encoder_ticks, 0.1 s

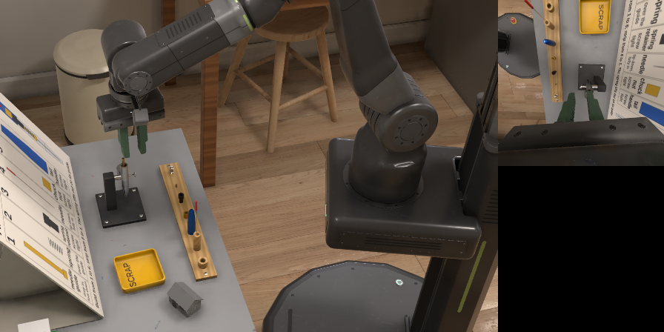R joints -21 34 82 0 64 -97, 548 118 957, -1 0 -100, 89 46 -1, 20. Torso joints 419. Camera 308 1238 1991, 2 -73 -69, -100 -7 5
1809,2431,2986,2048,2779,949,20,419

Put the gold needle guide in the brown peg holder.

1814,2457,2954,2049,2780,977,20,419
